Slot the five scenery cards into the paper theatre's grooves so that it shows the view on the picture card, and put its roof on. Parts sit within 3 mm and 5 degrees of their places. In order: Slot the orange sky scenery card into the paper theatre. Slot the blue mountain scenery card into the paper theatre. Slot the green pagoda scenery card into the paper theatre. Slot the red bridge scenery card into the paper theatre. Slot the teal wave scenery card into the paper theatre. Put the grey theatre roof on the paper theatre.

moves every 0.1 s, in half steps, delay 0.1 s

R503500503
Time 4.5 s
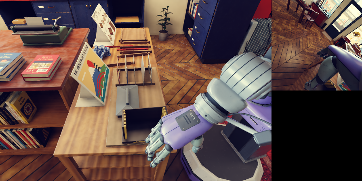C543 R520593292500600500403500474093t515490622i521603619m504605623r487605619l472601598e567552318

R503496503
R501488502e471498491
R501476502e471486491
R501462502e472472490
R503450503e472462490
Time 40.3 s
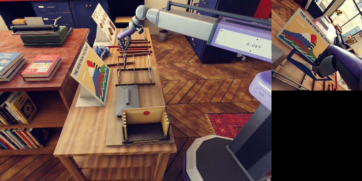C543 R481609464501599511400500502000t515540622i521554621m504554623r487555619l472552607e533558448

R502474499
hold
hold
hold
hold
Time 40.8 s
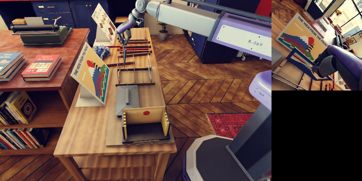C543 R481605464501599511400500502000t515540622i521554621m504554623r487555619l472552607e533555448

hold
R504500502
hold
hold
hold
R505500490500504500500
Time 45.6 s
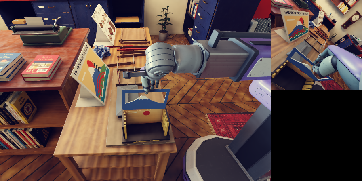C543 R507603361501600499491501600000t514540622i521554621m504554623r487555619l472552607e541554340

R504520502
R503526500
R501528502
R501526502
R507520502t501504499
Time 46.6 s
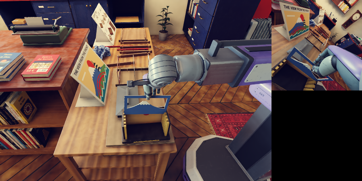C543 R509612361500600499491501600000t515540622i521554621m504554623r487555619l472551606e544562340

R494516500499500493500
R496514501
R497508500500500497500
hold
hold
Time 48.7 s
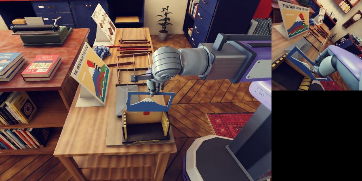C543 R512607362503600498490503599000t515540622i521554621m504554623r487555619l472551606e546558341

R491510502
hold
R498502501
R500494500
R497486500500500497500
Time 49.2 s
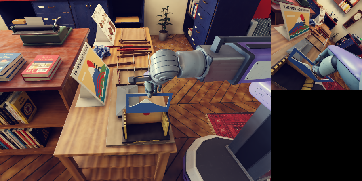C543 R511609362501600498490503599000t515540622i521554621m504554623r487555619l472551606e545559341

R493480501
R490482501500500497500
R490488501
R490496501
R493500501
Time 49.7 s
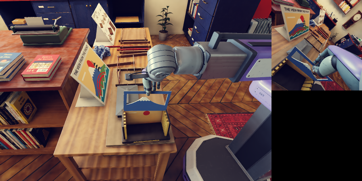C543 R508605361503600498490502599000t515540622i521554621m504554623r487555619l472551606e542556341

R497502500
hold
hold
hold
R503502503498498501500
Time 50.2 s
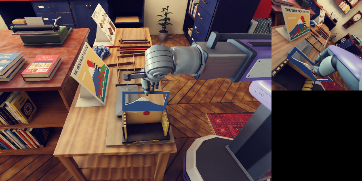C543 R508605361503600498490502599000t515540622i521554621m504554623r487555619l472551606e541556341

R503508503500496500500
R504518502500496500500
R506528500500498503500
R510524502
R512516505
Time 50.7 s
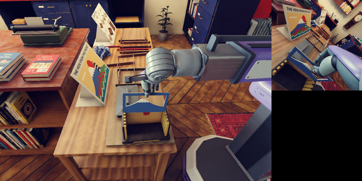C543 R508609361502600498488503599000t515540622i521554621m504554623r487555619l472551606e543559341

R512508505
R511506504
R507504502
R504504502
hold
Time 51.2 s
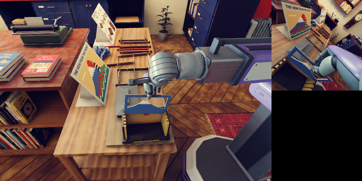C543 R510611362501600498488503599000t515540622i521554621m504554623r487555619l472551606e545560341

hold
hold
R502498499
R502496499502500499500
R497500500502500496500
R493508501501500492500
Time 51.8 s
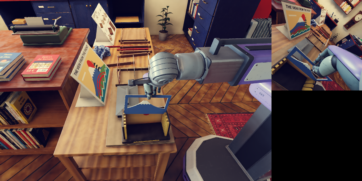C543 R510611361502600498488502599000t515540622i521554621m504554623r487555619l472551606e544560341

R493512501501500492500
R496512501501500492500
R496512501500500494500
R496510501
R498506501500500497500
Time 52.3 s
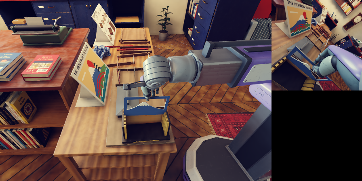C543 R508613361508600499488502599000t515540622i521554621m504554623r487555619l472551606e539562340

hold
hold
R497514503502500496500
R491526502505500493500
R490540501510500494500
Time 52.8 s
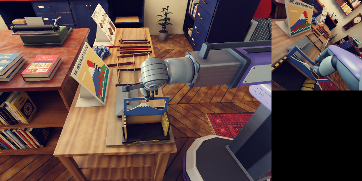C543 R507616361511599500488501599000t515540622i521554621m504554623r487555619l472551606e537565340

R493546498514500498500
R500554497518500500500
R503556497520500501500
R506554498520500501500
R506552498518500503500t501504498i500497499m500499499
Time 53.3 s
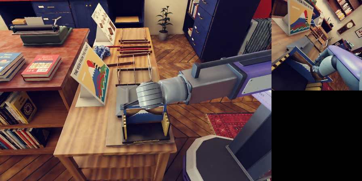C543 R507628361512598515488487598000t515540622i521554621m504554623r487555619l472551606e535578334

R503544497517500501500t500501500i500499500m500499500
R502534499514500501500t500499500i500501500m500501500
R500522497508500501500r500501500l500501500
R500514497506500500500i500501500m500501500r500502500l500502500
R500508497t500499499i500501500m500502500
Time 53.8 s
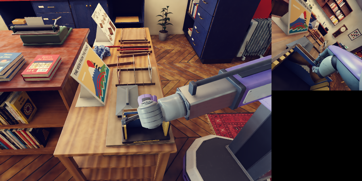C543 R507635361511596525489476597002t514538622i521555621m504554623r487556619l472552607e535588329

Rt500498500i500502501m500504501r500503500l500503501
Rm500504500
hold
Rm500504501
R500496503i500499500
R501486502m500504502
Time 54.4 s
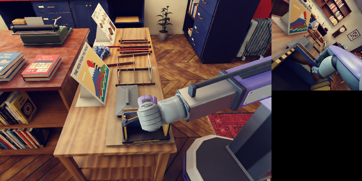C543 R507636360511596525489476596005t514536622i521557622m504556622r487559619l472555607e535588329

R503468500t500497500i500501500m500507501r500502500l500503500
R503446497i500504501m500509501r500504500l500507501
R503438503500498500500m500505500r500503500
R500444516499492498500t501499500i500503501m500500499l501505500
R499460541497484500500l500505500
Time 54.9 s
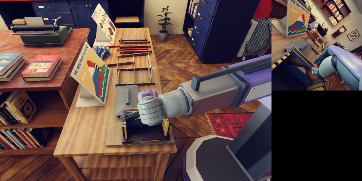C543 R507625360511596525488476596014t514534622i521561622m504565623r487562619l472561608e536578329

R498476568496476498500i500501500m500498500l500505500
R501490592495468497500l499504500
R501500611496460495500l500501500
R504504616495458497500l500499500
R506504617495458497500
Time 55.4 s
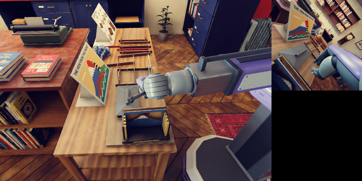C543 R506621379508597524464481591014t515533622i521562623m504562623r487562619l472566608e545574350

R508502618495458497500
R508500621495458497500
R506502619495458497500
R509502617495458497500
R514504616495456497500
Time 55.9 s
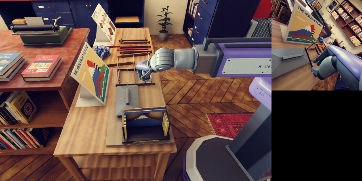C543 R506621407505598520434488574014t515533622i521562623m504562623r487562619l472565608e555573379

R516504616495456497500
R521504615495458497500
R522500613495458497500
R527500612495458497500
R531500608495458497500
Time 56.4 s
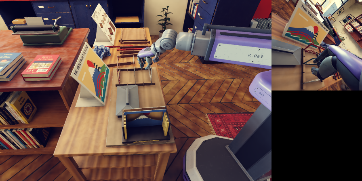C543 R510622434502599517412494546014t515533622i521562623m504562623r487562619l472565608e562572409

R536502604495458497500
R537504600495458497500
R538506595495460497500
R534510584495464497500
R527518567496472495500
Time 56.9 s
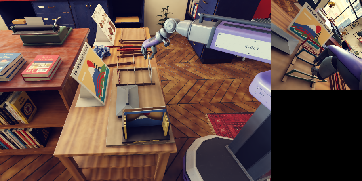C543 R517622458500599512401498514014t515533622i521562623m504562623r487562619l472565608e569572438

R518530545497480497500
R511532525
R505526509500496500500
R503516500
R502510499
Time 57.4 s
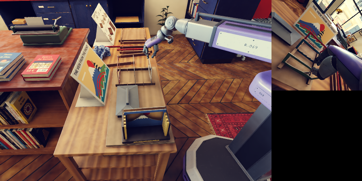C543 R520628466500599510400500502014t515533622i521562623m504562623r487562619l472565608e569576447

hold
R502502499
hold
hold
hold
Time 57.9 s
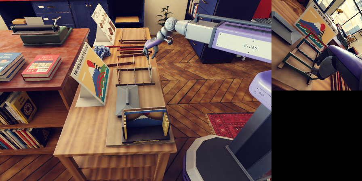C543 R520629466500599511400500502014t515533622i521562623m504562623r487562619l472565608e569577447

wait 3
R503502497
hold
hold
R503500500
hold
hold
R503506500
R504514499
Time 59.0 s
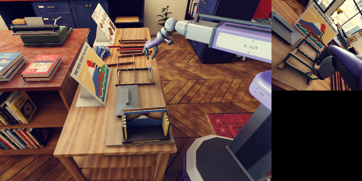C543 R520629465500599511400500502014t515533622i521562623m504562623r487562619l472565608e569577446

R504526499
R504534502
R503534503
R503530503
R503522500
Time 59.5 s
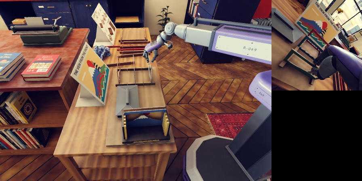C543 R520636465500599510400500502014t515533622i521562623m504562623r487562619l472565608e569583447

R503514500
hold
hold
Rt500502500i500498500m500498500r500499500l500495500
Rt500505500i500495499m500494500r500495500l500491499
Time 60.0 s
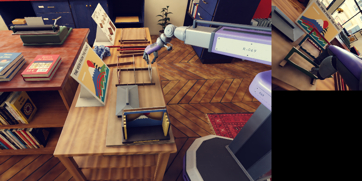C543 R520638466500599511400500502013t515534622i521561623m504562623r487562619l472564608e569584447

Rt500505500i500495499
Rt500505500i500495499m500494500r500495500l501494499
Rt500505500i500495499m500494500r500495500l501498500
Rt500505500i500495499m500495500r500495500
R503502500t500503498i500499500m500499499r500494500l500497500
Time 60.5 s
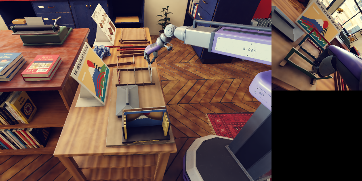C543 R520638465500599511400500502000t515539623i521553621m504554624r487555620l473555607e569584447

Rt501509495i499498499m501499498r500498499
Rt502513494i499497499m501498498r501497499
Ri500496499r501497499l500499500
Ri500496499r501497499
Rr500496498
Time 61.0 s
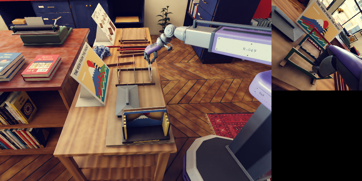C543 R520638466500599511400500502000t515540622i521553620m504554623r487555620l472552607e569584447

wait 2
R500494500t501510496i500498499r501497499
R500486500t501508497m500498499
R500474500m500499499
R502460499t501507498i500499500
R502444499m500499500
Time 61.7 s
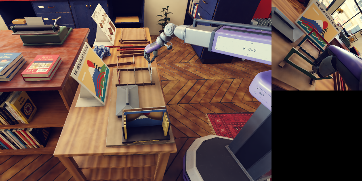C543 R520635466500599511400500502000t515539622i521553621m504555623r487555620l472552607e569580447

R502428499t501506498
R500410500i500497499r500499500
R498400501t500505498
R500406500
R503422500
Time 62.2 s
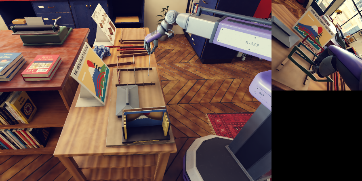C543 R519615465500599511400500502000t516540622i522554621m504554623r488553620l472552607e569563447

R504444499i499497499
R504466502
R503484500
R503494500
hold
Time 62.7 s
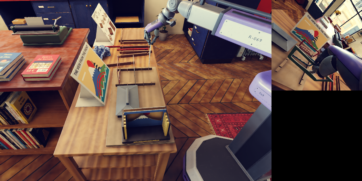C543 R520604465500599511400500502000t516540622i521554621m504554623r488553620l472552607e569556447

hold
R501500492500504500500
R498500480500508500500
R493498458498516501500
R487496440498524501500
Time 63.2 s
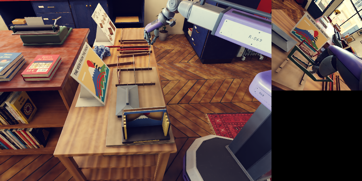C543 R519604463501599510400500506000t516540622i521554621m504554623r488553620l472552607e569556442

R480496416497532500500
R477494401497538500500
R479496391497540503500
R482494388497542503500
R483492390497542503500
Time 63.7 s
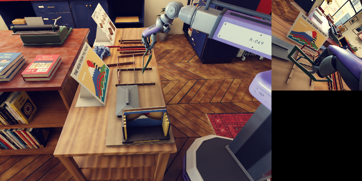C543 R514603441502600508406500534000t516540622i521554621m504554623r488553620l472552607e565555416

R480490390496542501500
R483490390496542501500
R485492388497542500500
R488494386497542500500
R488494383496542501500
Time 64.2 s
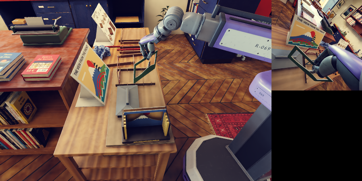C543 R510601414504600504424500565000t516540622i521554621m504554623r488553620l472552607e559553387

R488494383496542501500
R491494383496542501500
R495494382496542501500
R499494381496542501500
R502490387496542501500
